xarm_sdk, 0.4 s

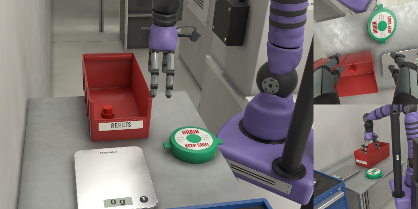R 281 288 1016, 1 0 -100, -59 81 0, 119, tips 18 -68 147, 18 67 147, -18 67 147, -18 -67 147. Camera -201 1101 1481, 44 -75 -50, -84 -54 6
arm.set_servo_cartesian([280.5, 288.5, 1016.2, -179.8, 0.4, -144.0])
arm.set_gripper_position(805)
arm.move_thumb(18.4, -68.1, 147.1)
arm.move_index(18.4, 67.3, 147.2)
arm.move_middle(-18.4, 66.9, 146.9)
arm.move_ring(-18.4, -67.0, 146.9)

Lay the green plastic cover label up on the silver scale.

arm.set_servo_cartesian([191.1, 290.6, 979.2, -180.0, 0.1, -143.9])
arm.set_gripper_position(847)
arm.move_thumb(18.4, -73.6, 146.7)
arm.move_index(18.4, 74.0, 146.7)
arm.move_middle(-18.4, 73.7, 146.9)
arm.move_ring(-18.4, -73.8, 146.9)
